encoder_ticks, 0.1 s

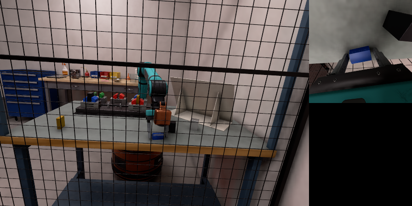R joints 1 21 81 1 62 -2, 927 -6 18, 29 1 -96, -3 100 0, 73. Base. Camera 1563 -170 346, -95 20 -25, 19 98 6
2055,2282,2967,2058,2748,2020,73,0,0,2048

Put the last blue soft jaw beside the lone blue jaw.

2055,2280,2971,2058,2741,2019,33,0,0,2048
